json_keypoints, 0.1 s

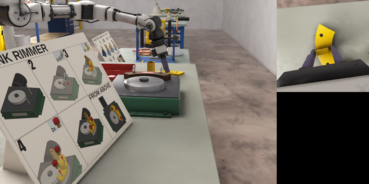R 880 182 26, 29 5 -95, 18 -98 0, 50. Base. Camera 929 -1251 369, -12 94 -31, 99 13 -1
{"arm": {"points": [844.8, 175.9, 140.2, 873.6, 216.9, 25.6, 886.2, 147.7, 25.6]}, "base": [0.0, 0.0, 0.000]}

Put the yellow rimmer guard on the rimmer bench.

{"arm": {"points": [844.8, 175.7, 140.2, 873.1, 218.6, 25.6, 886.5, 146.1, 25.5]}, "base": [0.1, 0.0, 0.000]}
